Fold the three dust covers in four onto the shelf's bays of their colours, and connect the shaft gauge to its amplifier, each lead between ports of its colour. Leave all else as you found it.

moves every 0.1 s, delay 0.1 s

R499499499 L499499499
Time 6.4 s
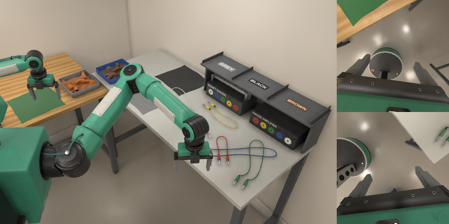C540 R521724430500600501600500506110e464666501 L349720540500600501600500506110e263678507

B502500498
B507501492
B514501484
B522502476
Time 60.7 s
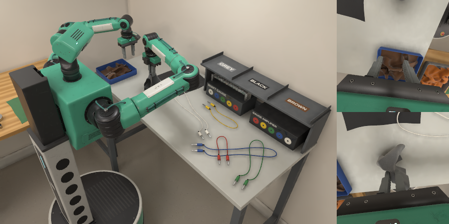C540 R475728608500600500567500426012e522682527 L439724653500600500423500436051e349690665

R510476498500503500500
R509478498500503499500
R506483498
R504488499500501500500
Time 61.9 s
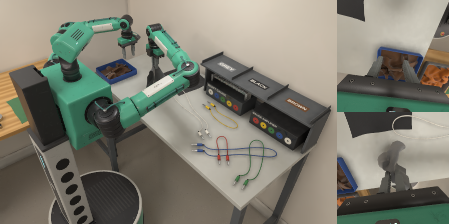C540 R480717609500600500564500423012e522676525 L439724653500600500423500436051e349690665

R499500498
R496501499
R493502499
R487505500
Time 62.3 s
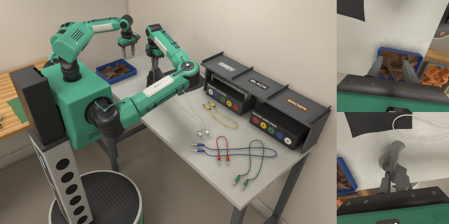C540 R479717609500600500564500423012e522676526 L439724653500600500423500436051e349690665

R482507501
R479509502e493501511
R478509502
R478509502
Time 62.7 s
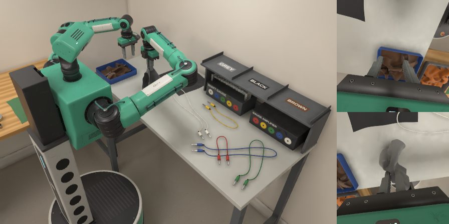C540 R472721610500600500564500423012e520677529 L439724653500600500423500436051e349690665

R478510502
R483510499501501501500
R488511495503501502500
R495513490504500503500
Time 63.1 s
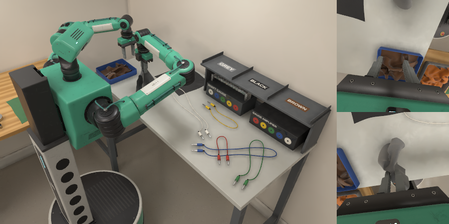C540 R464726610499600501563501423012e517679533 L439724653500600500423500436051e349689665

R502514487505500504500
R506514485506500505500
R507515484506500506500
R507515484506500505500
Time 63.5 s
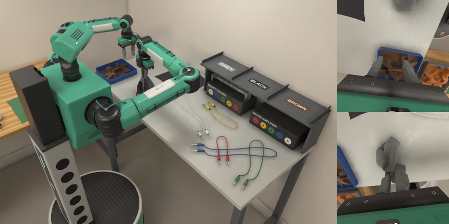C540 R464732605493599508563511423012e523684526 L439724653500600500423500436051e349689665

R508515484506500505500
R510514484506500505500
R511514484506500504500
R511515484505500504500e513514472
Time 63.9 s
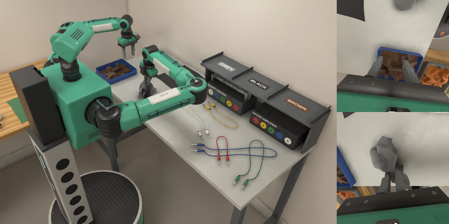C540 R468738599486597517562522425012e530692515 L439724653500600500423500436051e349689665

R511515485505500504500
R511514485506500505500
R511513485506500505500
R511513484505500504500
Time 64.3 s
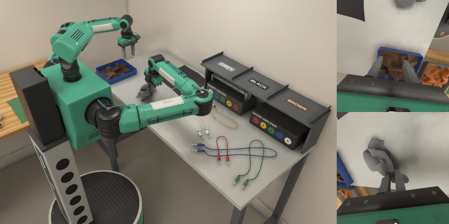C540 R473745593479595525560532427012e535699503 L439724653500600500423500436051e349690665

R511514485505501504500
R511515485506501504500
R512514485506500504500
R512513484505500504500
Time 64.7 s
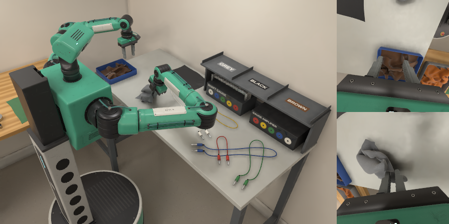C540 R478751588474591532558542430012e538706490 L439724653500600500423500436051e349690665

R512513484505500504500
R512511484504500504500
R512508483503500503500
R513506481502500501500
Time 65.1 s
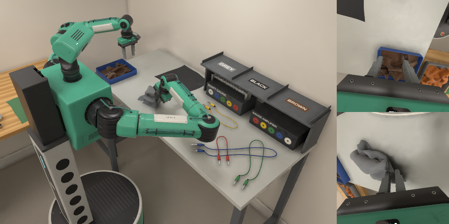C540 R483756581468587538555550433012e539712476 L439724653500600500423500436051e349690665

R514505480502500501500e499500472
R514504481
R513503483501500501500
R510503487
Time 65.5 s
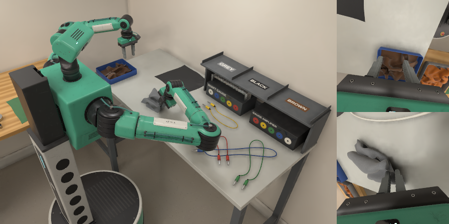C540 R489758574467585540554552434012e539713464 L439724653500600500423500436051e349689665

R506501491
hold
R500499499
R500500500501500500500
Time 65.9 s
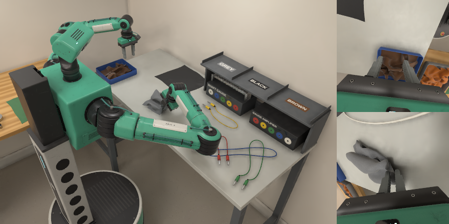C540 R491759571466585540554553434012e538713459 L439724653500600500423500436051e349690665

hold
hold
R499498499500500500522
hold
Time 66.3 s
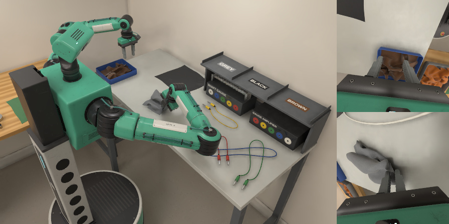C540 R492759571466585541554553435013e538713459 L439724653500600500423500436051e349690665

hold
hold
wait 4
R501498498
R502496496
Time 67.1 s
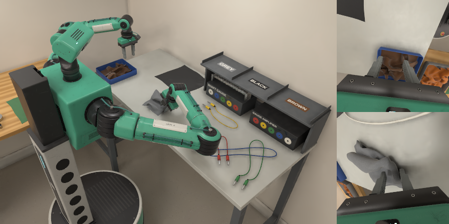C540 R491759571466585541554553435034e538713459 L439724653500600500423500436051e349690665

R504493494
R505491492499500499503
R505487492496500497500
R504483493493500495500
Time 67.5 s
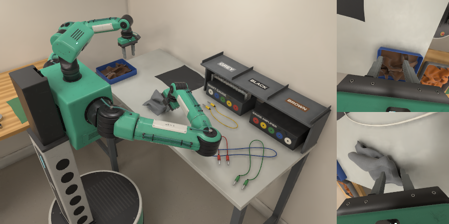C540 R494756568467586540554552434037e538712456 L439724653500600500423500436051e349690665

R503478495490500492500
R501476497488499490505
R497475503488499490500
R492476511488500491504e503474546
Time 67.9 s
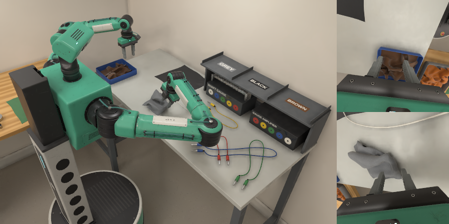C540 R495749567477593529559537428042e540705463 L439724653500600500423500436051e349690665

R486476520488500491500e499470556
R482476527488500491503
R481478529489500491500
R481479528490500492500
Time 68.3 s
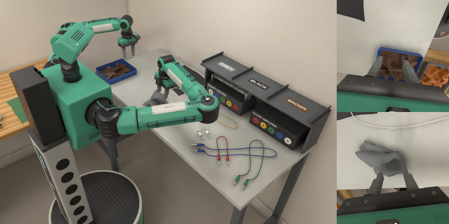C540 R489738576491599510563513423049e539693485 L439724653500600500423500436051e350690665

R485485520493499494500
R491489513495499496500
R496494505498500498500
hold
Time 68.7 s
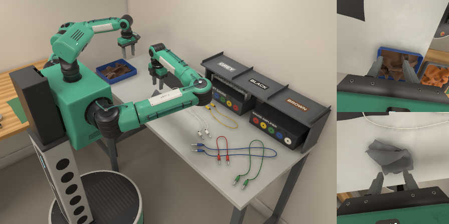C540 R484732584500600500564500423049e534685504 L439724653500600500423500436051e350690665

hold
hold
R502499497500498500500 L501500495500501500500
R504498494500494500500 L503502490500502500497
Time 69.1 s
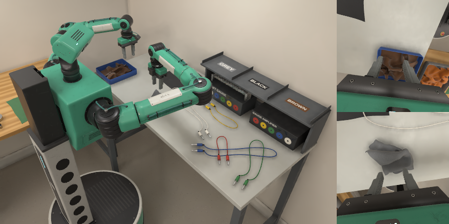C540 R484732584500600500564500423049e534684505 L439724653500600500423500436051e349690665

R507497489500490500500 L505504483500503500500
R510496486501487500500 L507506477500504500500
R512496484501484500500 L508507473500505500500
R512496483500483500500 L509508472500506500500e515500501
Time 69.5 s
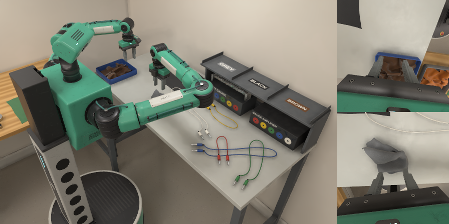C540 R487731580500600500575500434049e535685501 L442726646500600500420500440048e352691665

R512495483500483500500 L509508472500506500500e518498500
R512495483500483500497 L508508472500506500500
R512496483500483500500 L508508472500506500500
R512495484500483500500 L509508472500505500497
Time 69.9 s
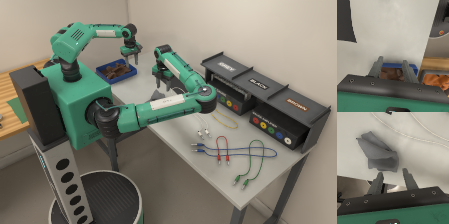C540 R493729573500600500589500455046e537686493 L446730634500600500415500448048e359691666

R512495484500483500500 L509508472500505500500
R512496483500483500500e503500481 L508508472500506500500
R512496483500483500500 L508508473500506500500
R512495484501483500500 L508508472500506500500
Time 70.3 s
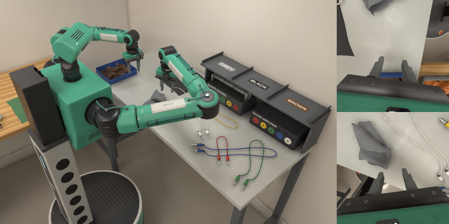C540 R498728567500600500598500479046e539687485 L450734623500600500411500455045e367692665

R512496484501484500500 L509508472499505500500
R512496484500483500497 L509508472499505500500
R512495484500483500500 L508508473500506500500
R512495484500483500500 L508508473500506499497
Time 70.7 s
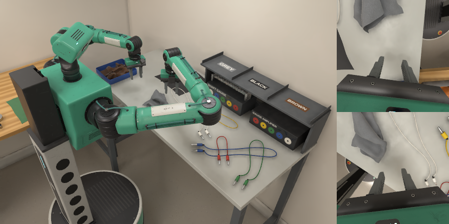C540 R503726560500600500600500504043e540688476 L454738611500600500407500462045e377693664

R511496483500483500500 L508508472500506499500e524502494
R511496484500483500500 L508508473500506500500e525501493
R512495484500483500500 L508508473500506500500e527502491
R511495484500484500500 L508508473500505500500
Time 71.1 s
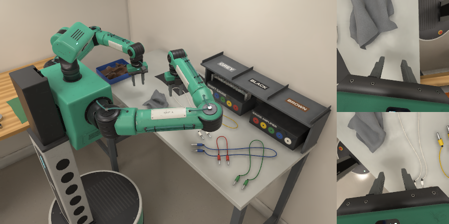C540 R509725554500600500596500529043e540689468 L458742600500600500404500471042e387694662

R511495484501484500500 L508508473500505500500
R511496484501483500497 L508508473500506500500
R511496485500483499500 L508508474499506499500
R510496486500485499500 L507507476499505499500
